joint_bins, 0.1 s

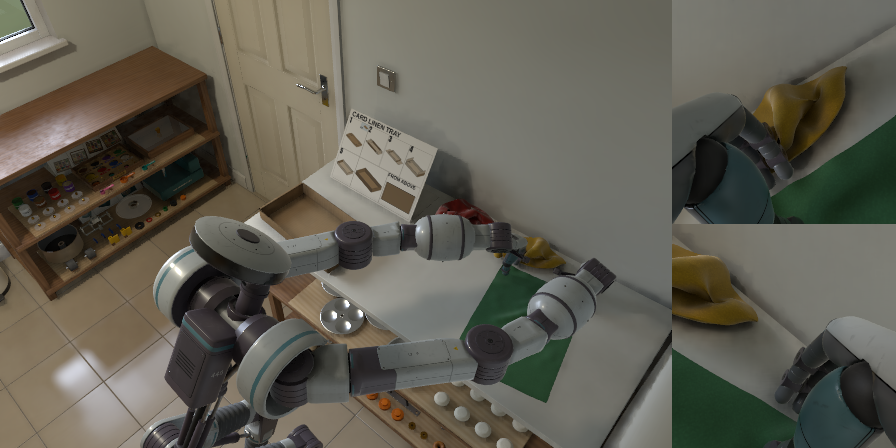R joints 120 42 -89 38 103 -51 -22, 1018 -530 827, 0 0 -100, 98 21 0, 39, tips 21 28 153, 30 88 155, 6 88 154. L joints 120 -22 -86 24 52 -66 59, 973 -301 828, 0 0 -100, -99 -11 0, 40, tips 21 -28 153, 30 -88 154, 6 -88 154. Torso joints 305. Base. Camera -260 -816 2293, 47 53 -71, 71 -70 -6

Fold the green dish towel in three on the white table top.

128 128 128 129 128 128 129 84 128 128 128 128 128 128 128 128 128 128 128 128 128 128 128 128 86 128 128 128 128 128 128 128 128 128 128 128 128 128
